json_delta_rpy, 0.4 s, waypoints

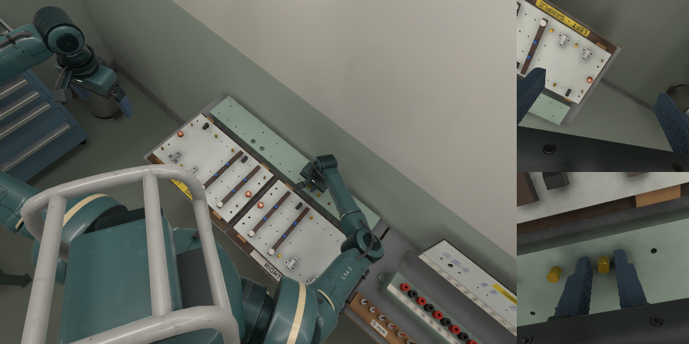R 543 -218 15, 1 0 -100, 32 95 0, 24. L 339 362 444, 0 0 -100, 0 100 0, 110. Base. Camera 67 -100 1047, 40 8 -91, 39 -92 9

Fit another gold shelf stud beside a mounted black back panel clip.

{"right": {"position": {"x": 0.0, "y": 0.0, "z": -0.2}, "grip": 0.00}, "base": {"forward": 0.0, "left": 0.1, "turn_left": 0.0}}
